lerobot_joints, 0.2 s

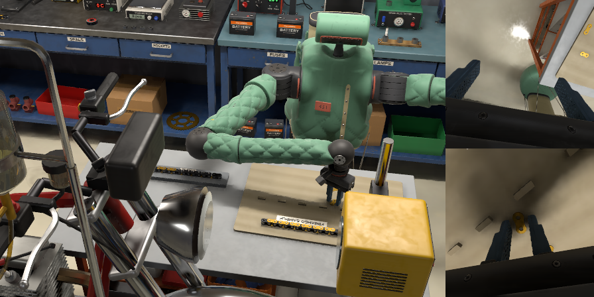R joints 90 31 -80 112 -86 100 -66, 671 -8 23, 0 0 -100, -53 -85 0, 25. L joints 118 65 -84 105 111 -115 46, 647 427 279, 0 0 -100, 0 -100 0, 110. Torso joints 471. Base. Camera 2142 -201 1342, -79 -11 -60, -12 99 -1
{"right_j1.pos": 90.5, "right_j2.pos": 31.2, "right_j3.pos": -79.7, "right_j4.pos": 112.4, "right_j5.pos": -86.2, "right_j6.pos": 99.5, "right_j7.pos": -66.2, "right_grip.pos": 23, "left_j1.pos": 117.7, "left_j2.pos": 65.1, "left_j3.pos": -84.5, "left_j4.pos": 105.4, "left_j5.pos": 110.6, "left_j6.pos": -115.5, "left_j7.pos": 45.5, "left_grip.pos": 100, "t1.pos": 471.0, "forward.pos": 0.0, "left.pos": 0.0, "turn_left.pos": 0.0}

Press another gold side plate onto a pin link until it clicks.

{"right_j1.pos": 90.4, "right_j2.pos": 31.2, "right_j3.pos": -79.7, "right_j4.pos": 112.4, "right_j5.pos": -86.2, "right_j6.pos": 99.4, "right_j7.pos": -66.2, "right_grip.pos": 23, "left_j1.pos": 117.7, "left_j2.pos": 65.1, "left_j3.pos": -84.5, "left_j4.pos": 105.4, "left_j5.pos": 110.6, "left_j6.pos": -115.5, "left_j7.pos": 45.5, "left_grip.pos": 100, "t1.pos": 470.9, "forward.pos": 0.0, "left.pos": 0.0, "turn_left.pos": 0.0}
